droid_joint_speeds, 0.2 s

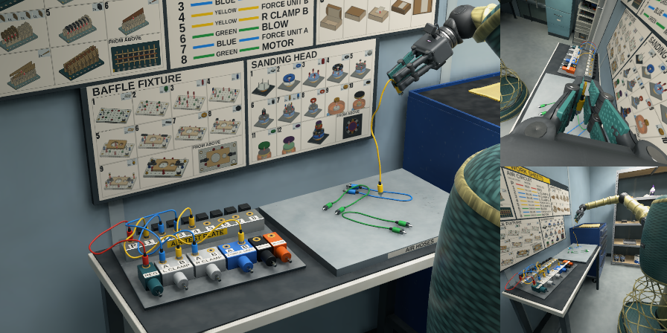R joints 155 60 14 86 -2 -69 90, 740 -481 376, 21 82 -53, 97 -25 0, 13. Torso joints 534. Base. Camera -415 922 931, 72 -57 -41, -63 -78 -2

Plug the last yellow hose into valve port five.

[0.00, 0.00, 0.00, 0.00, 0.00, 0.00, 0.00, 1.00, 0.000, 0.000, 0.000, 0.00]
